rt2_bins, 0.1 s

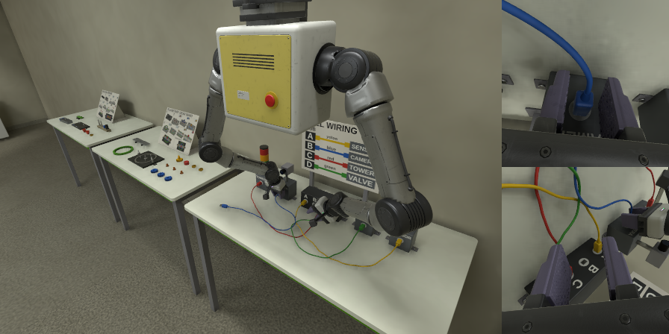R 168 -59 130, 12 74 -66, -22 67 71, 34. L 289 233 45, 34 1 -94, -3 100 0, 32. Base. Camera -674 -573 876, 61 64 -47, 70 -72 -6

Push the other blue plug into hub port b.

0 128 128 128 128 128 128 163 126 128 133 128 128 130 184 128 128 128
